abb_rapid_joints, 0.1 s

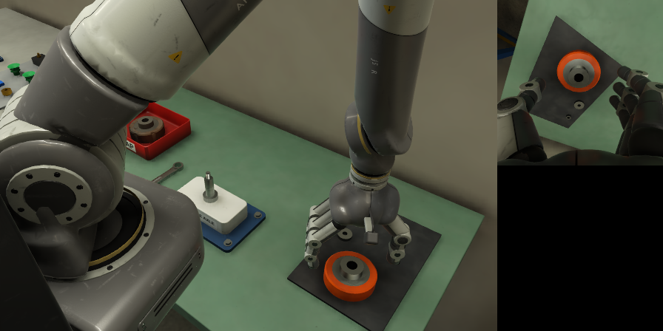R joints 51 41 17 126 -45 21 -115, 397 -237 96, 0 0 -100, -34 94 0, 122, tips 0 -74 176, 30 71 178, 0 71 178, -30 71 178. Torso joints 936. Base. Camera -142 -325 727, 67 38 -63, 48 -88 -2
MoveAbsJ [51.3,41.2,17.4,126.3,-44.6,20.5,-115.1], vmax, fine, tool0;
g_MoveTo 121.5;
Set_thumb [0.0,-73.6,176.1];
Set_index [30.3,71.3,178.2];
Set_middle [0.0,71.2,178.3];
Set_ring [-30.3,70.8,178.3];
Set_torso [935.7];
Set_base [0.0,0.0,0.0];

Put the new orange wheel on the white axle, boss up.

MoveAbsJ [51.2,41.4,17.3,126.2,-44.7,20.4,-115.0], vmax, fine, tool0;
g_MoveTo 120.8;
Set_thumb [0.0,-71.6,176.1];
Set_index [30.3,70.3,178.2];
Set_middle [0.0,71.6,178.2];
Set_ring [-30.3,71.1,178.3];
Set_base [0.2,0.0,0.0];
